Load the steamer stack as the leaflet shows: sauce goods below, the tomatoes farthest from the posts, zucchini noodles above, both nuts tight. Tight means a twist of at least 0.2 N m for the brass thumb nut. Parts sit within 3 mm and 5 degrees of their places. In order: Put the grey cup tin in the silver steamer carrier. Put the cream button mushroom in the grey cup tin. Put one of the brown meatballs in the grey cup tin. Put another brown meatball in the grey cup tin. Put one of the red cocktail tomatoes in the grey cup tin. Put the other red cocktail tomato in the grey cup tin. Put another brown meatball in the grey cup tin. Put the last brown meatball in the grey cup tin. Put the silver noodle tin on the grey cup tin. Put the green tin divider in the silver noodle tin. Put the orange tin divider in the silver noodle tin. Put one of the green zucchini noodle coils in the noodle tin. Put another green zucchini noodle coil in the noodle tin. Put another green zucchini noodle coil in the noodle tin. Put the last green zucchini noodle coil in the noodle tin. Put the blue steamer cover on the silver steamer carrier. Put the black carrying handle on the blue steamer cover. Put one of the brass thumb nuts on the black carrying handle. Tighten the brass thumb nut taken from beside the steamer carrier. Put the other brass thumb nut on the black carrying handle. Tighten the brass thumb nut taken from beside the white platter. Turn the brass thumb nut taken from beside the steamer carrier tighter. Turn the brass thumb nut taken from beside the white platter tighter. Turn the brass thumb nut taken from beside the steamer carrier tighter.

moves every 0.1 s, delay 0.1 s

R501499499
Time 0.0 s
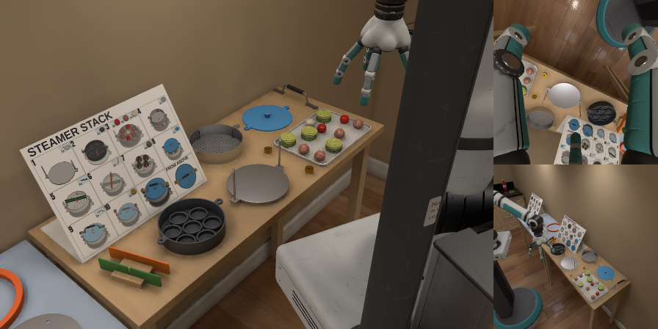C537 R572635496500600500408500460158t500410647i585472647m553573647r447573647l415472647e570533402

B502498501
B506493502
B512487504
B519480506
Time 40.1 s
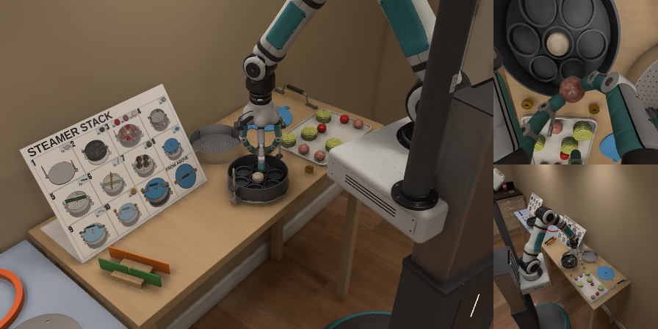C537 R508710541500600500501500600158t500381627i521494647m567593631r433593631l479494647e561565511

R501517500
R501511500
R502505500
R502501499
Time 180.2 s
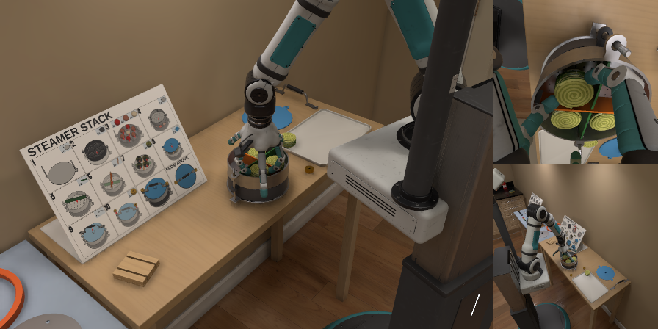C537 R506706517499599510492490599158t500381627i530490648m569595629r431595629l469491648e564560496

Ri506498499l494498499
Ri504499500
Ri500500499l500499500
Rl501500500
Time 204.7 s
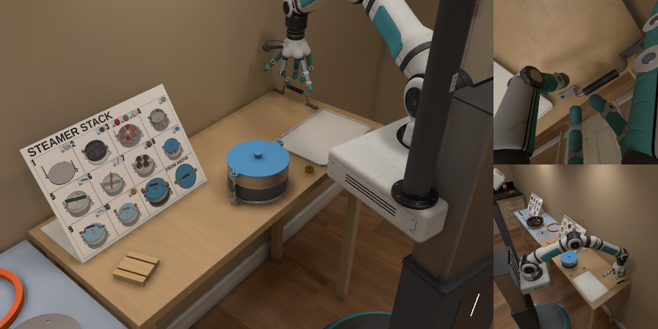C537 R539706647500600499574500567038t500473647i610465632m515521647r484522646l389464631e574602561

R507516523501498500500i504499496
R505513514501499500500i502499498
R503510507
R501504503i504499496
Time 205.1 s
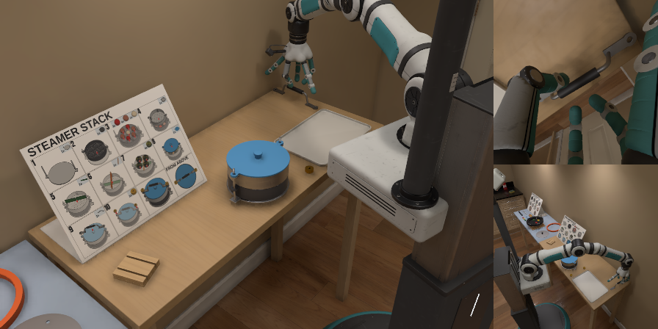C537 R541712655500600500572500569038t500473647i608464633m515521647r484522646l389464631e574612566

R500501501i505499495
Ri506500494
Ri507500493
R500500499t500502500i507500494m499499500r501499500
R499505499t500505500i506500495m497496500r503497500l499499498
R498509499t500505500
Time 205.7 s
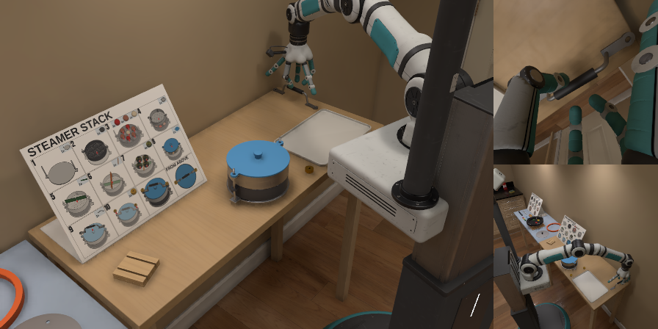C537 R541713655500600500572500570037t500474647i607464634m515521647r484522646l389464631e574613566

R498511499t500505500m497496500r503496500
R498510499t500505500m497496500r503496500
R499507499t500505500i506499495m497496500r503496500
R499503499t500505500m497496500r503496500l496499496
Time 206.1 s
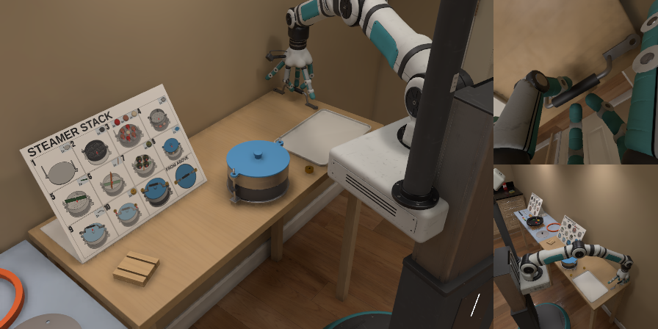C537 R541718655500600500572500569025t500481647i607465634m512516647r488517647l391464633e574615567

R499501499t500505500m497495500r503496500
Rt500505500m497495500r503496500
Rt500501500m497495500r503496500
Rt500500499m500499499r503495500
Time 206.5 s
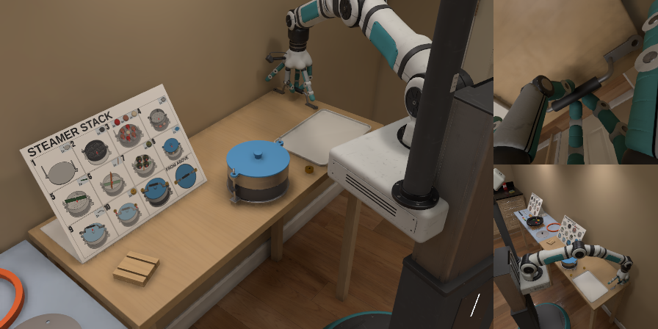C537 R541718655499600501572500569016t500485648i607465635m509513648r491513647l391464633e574615567

Rt500505497i506499495m497496497r502497498
Rt500513493i503500497m495492494r504494495l498500498
Rt500518490i500501500m492488492r506490492l501501501
Rt500518490i496502503m492487492r507489492l504502503
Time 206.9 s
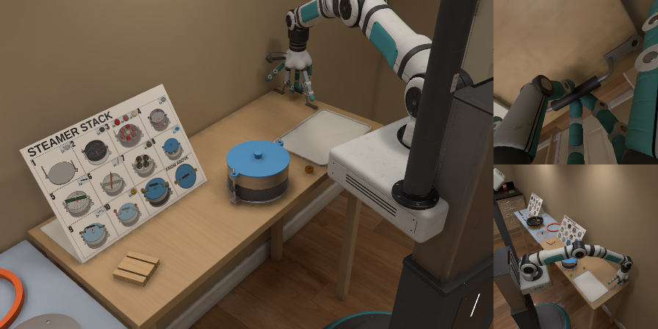C537 R541718655499600501572500569013t500486647i606465635m508512647r492512646l392465634e574616567

R500498499i494503505l505501504
R500494496t500514492i494502504m494488493r505490494l504501503
R499488493500499500500t500512493i494502504m496489494r503491495l502500501
R498482488500497500500i493502504
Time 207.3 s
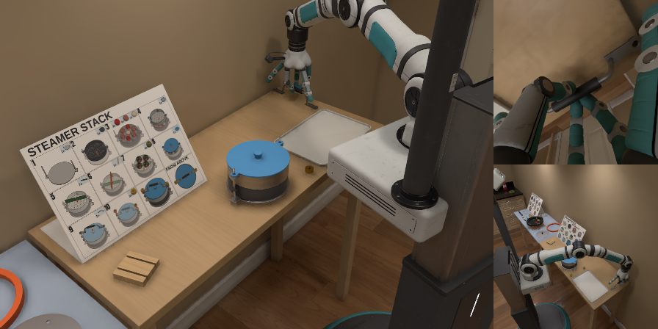C537 R540717655500600500572500569012t500486646i600467639m507512647r493512646l399467639e574613566

R496477483499494500500i493502504l502501501
R494471476499491500500i493502504l504502502
R492466471500488500500t500513493i494502503l505502503
R491463467500485500500t500515492m495487493r504490494l505502503
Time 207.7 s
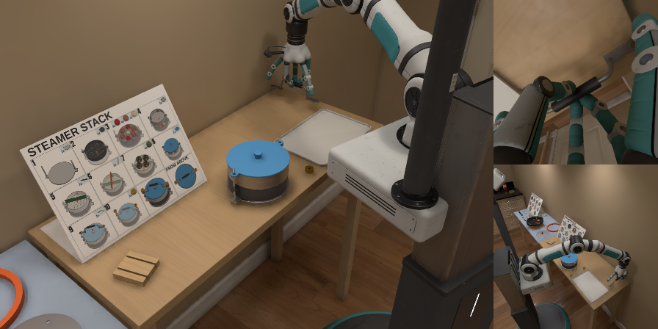C537 R538707646500600500564500577012t500486647i593470643m507512647r492512646l403469641e573598559

R491463464500484500500t500516491i497501501m494486492r505488493l505502503
R490467462499483500500t500517490l504501502
R490471460499483500500
R489475457499482500500m495486492l502500501
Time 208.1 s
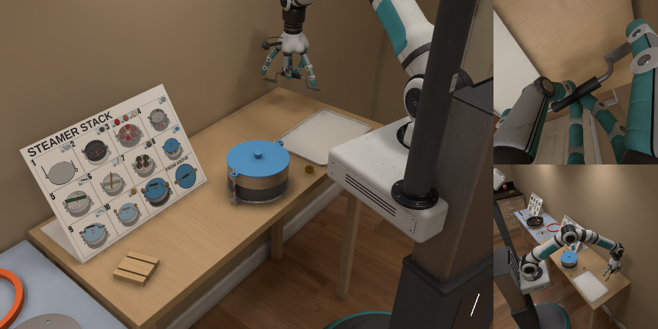C537 R534692630500600500543500590012t500486647i589471645m507511647r493512646l408470644e574581546

R488479455499481500500
R488484454499481500500l502501501
R488487453499482500500
R488491453500482500500
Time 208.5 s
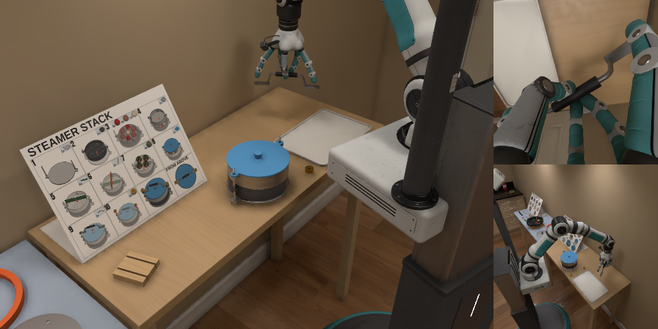C537 R528684611500600500516500599012t500486647i589471645m507511647r493512646l410471645e575569533

R487494453500481500500
R488496452499481500500t500515491m497487493r503489494l501500500
R488497452499481500500t500516490m496486492r503488493
R488499452499481500500t500515491m497487493r503489494
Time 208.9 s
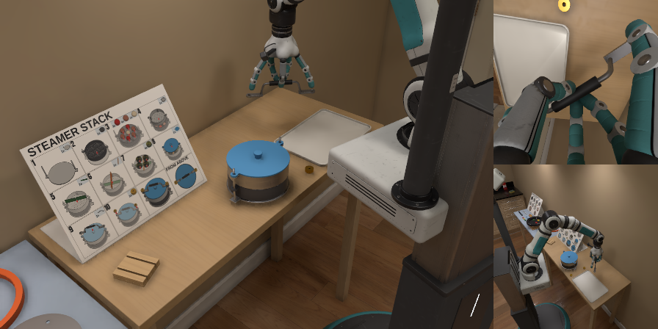C537 R522682590500600500487500599012t500486647i589471645m507511647r493512646l411471645e576562521

R488500452499482500500t500517490m496486492r503488493
R488500452499482500500
R487500451500481500500m496485492
R487501449500481500500t500516490m497487493r502489494
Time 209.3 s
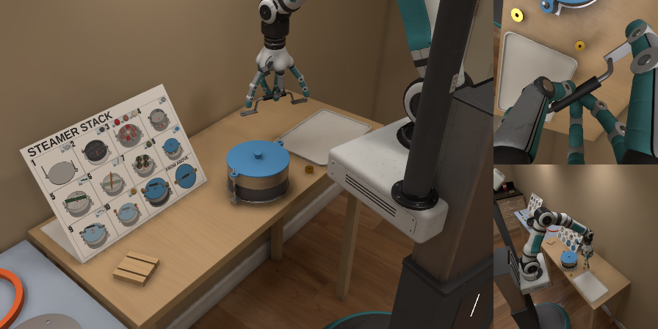C537 R516682568500600500460500591011t500486647i589471645m507511646r493511646l411471645e577558510

R487501448499482500500t500514491m498488494r501490495
R487502450499483500500t500516490m497486493r502489494
R488503452499484501500t500518489m497485492r503488493
R490504457499486501500
